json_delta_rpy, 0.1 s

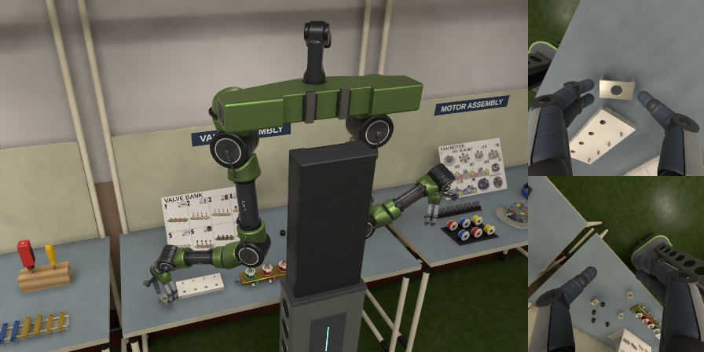R 124 -575 1131, 0 0 -100, -82 57 0, 54, tips 0 -36 146, 12 35 146, -12 35 147. L 293 484 868, 0 0 -100, 83 55 0, 61, tips 0 40 145, 12 -38 146, -12 -39 147. Base. Camera -1059 483 2111, 84 -26 -48, -30 -95 0

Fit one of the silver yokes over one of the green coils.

{"left": {"position": {"x": -0.5, "y": -0.1, "z": -2.7}, "grip": 0.49}}
